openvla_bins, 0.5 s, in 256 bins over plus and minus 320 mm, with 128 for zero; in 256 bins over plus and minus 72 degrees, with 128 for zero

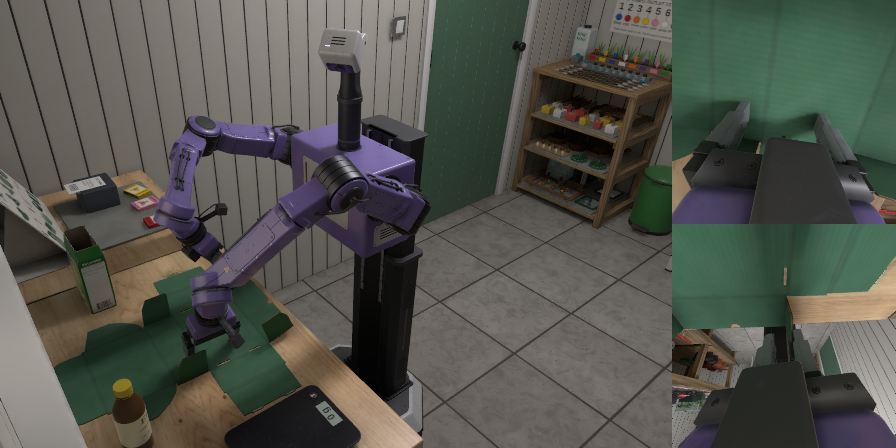R -289 100 1362, 35 59 73, -72 -33 61, 28. L -283 283 1235, -16 71 68, 82 -29 49, 93. Base. Camera 904, 1 -85 -52

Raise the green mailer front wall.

153 137 117 103 63 104 175 128 128 128 128 128 128 255 128 128 128
